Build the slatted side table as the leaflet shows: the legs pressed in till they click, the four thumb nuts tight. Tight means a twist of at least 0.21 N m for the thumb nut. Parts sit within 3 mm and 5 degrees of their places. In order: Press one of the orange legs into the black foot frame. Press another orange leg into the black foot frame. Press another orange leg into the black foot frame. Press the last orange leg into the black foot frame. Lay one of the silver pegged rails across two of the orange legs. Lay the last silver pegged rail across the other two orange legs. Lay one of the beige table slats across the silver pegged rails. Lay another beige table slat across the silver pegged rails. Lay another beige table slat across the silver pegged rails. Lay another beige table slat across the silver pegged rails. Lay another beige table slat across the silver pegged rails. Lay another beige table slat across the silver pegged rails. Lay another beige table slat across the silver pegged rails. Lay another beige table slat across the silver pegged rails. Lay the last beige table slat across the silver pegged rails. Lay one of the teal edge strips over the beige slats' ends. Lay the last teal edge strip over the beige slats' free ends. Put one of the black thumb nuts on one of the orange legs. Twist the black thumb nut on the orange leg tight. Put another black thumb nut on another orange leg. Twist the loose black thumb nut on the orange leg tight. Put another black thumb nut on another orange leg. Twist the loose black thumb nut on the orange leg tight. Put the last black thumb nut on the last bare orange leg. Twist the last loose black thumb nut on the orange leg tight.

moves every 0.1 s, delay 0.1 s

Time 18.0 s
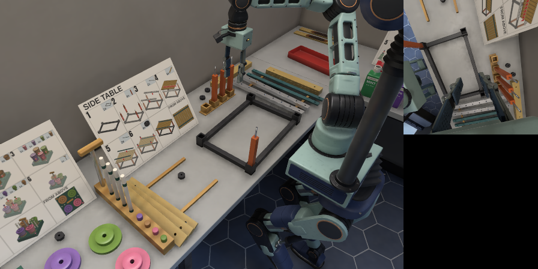C543 R526662514500600499425501566048e614603521

R476497549e475513510
R476498548e473512508
R478500542502501500500e474510505
R483502535e478509504
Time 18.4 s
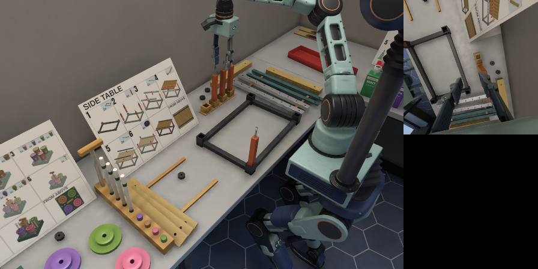C543 R517661532500600498426501567048e605607524

R489504523
R493506514
R496506507
R498505503
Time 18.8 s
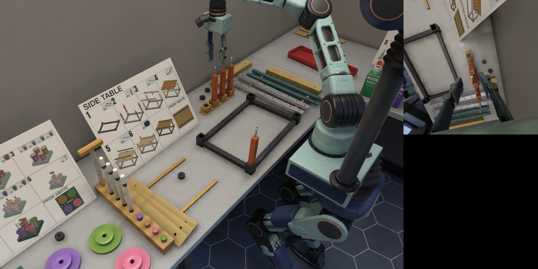C543 R513663541500600499426501567048e598611526

hold
hold
hold
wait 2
R500508500
